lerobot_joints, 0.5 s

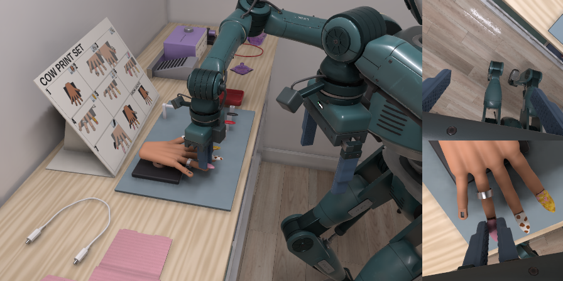R joints 105 16 -108 80 -73 79 -82, 508 -50 75, 0 0 -100, -61 -79 0, 13. L joints 127 52 -92 109 -59 107 -118, 367 219 277, 0 0 -100, 0 -100 0, 110. Torso joints 289. Base. Camera 635 644 666, -16 -78 -60, -98 19 1
{"right_j1.pos": 104.6, "right_j2.pos": 16.3, "right_j3.pos": -108.1, "right_j4.pos": 80.3, "right_j5.pos": -73.4, "right_j6.pos": 79.0, "right_j7.pos": -82.0, "right_grip.pos": 12, "left_j1.pos": 126.7, "left_j2.pos": 51.8, "left_j3.pos": -92.4, "left_j4.pos": 109.2, "left_j5.pos": -59.0, "left_j6.pos": 106.9, "left_j7.pos": -118.3, "left_grip.pos": 100, "t1.pos": 289.4, "forward.pos": 0.0, "left.pos": 0.0, "turn_left.pos": 0.0}

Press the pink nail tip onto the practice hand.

{"right_j1.pos": 104.0, "right_j2.pos": 16.3, "right_j3.pos": -108.4, "right_j4.pos": 80.3, "right_j5.pos": -73.8, "right_j6.pos": 78.5, "right_j7.pos": -82.0, "right_grip.pos": 8, "left_j1.pos": 126.7, "left_j2.pos": 51.8, "left_j3.pos": -92.4, "left_j4.pos": 109.1, "left_j5.pos": -59.1, "left_j6.pos": 106.9, "left_j7.pos": -118.4, "left_grip.pos": 100, "t1.pos": 289.3, "forward.pos": 0.0, "left.pos": 0.0, "turn_left.pos": 0.0}
